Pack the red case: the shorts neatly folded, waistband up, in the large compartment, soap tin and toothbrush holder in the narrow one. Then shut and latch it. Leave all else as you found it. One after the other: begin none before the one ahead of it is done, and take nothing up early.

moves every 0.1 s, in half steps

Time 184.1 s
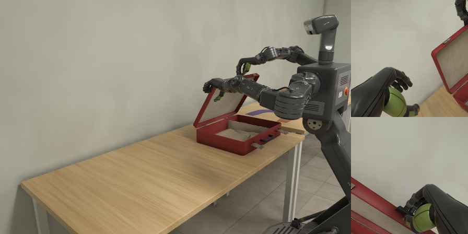C515 R596555682465587534437451560004t515534624i521553624m505553625r488558621l472550609e685530704 L545572598467576555540565435042t515482625i521424625m504425625r487424621l472422609e597559485

R477498516 B485497500
R477496516 B484498500
R477498516 B484498500
R474498516 B484497500
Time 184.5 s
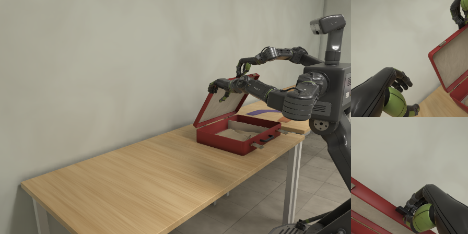C515 R596555682465587534437451560004t515534624i521553624m505553625r488558621l472550609e689531699 L551572594467576555540565435042t515482625i521424625m504425625r487424621l472422609e602559481

R474498516t502512497m500497499e490498495 B484497500
R475498517 B484497500
R474498516 B483497500
R474498516 B483497500
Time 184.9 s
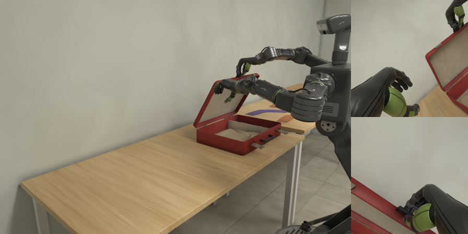C515 R595555682465587534437451560004t515534624i521553625m504553625r488558621l472550609e692532694 L557572590467576555540564435042t515482625i521424625m504425625r487424621l472422609e609559477

R475498517 B483497499
R474498516 B484497499
R474498519 B484497500
R475498517 B484497500
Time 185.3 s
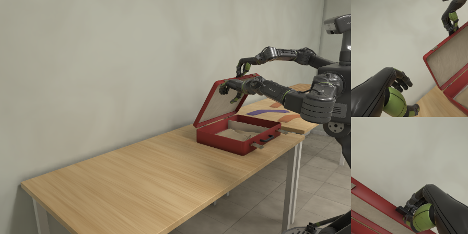C515 R596555682465587534437451560004t515534624i521553625m504553625r488558621l472550609e696533689 L563572586467576555540565435042t515482625i521424625m504425625r487424621l472422609e615559473

R475498517 B483497500
R477498516e485500492 B484497500
R477498516e488498492 B485497500
R475498517 B485497500
